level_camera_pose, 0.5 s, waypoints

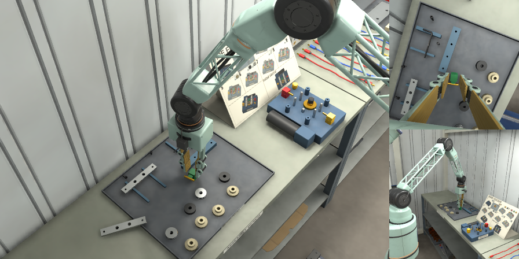R -38 1254 908, 1 100 0, 86 -1 -51, 36. Base. Camera 2099, -2 76 65, 100 3 0
R491814477501600500586499449036 B500500500

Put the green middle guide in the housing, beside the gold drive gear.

R491817477500600500586500449036
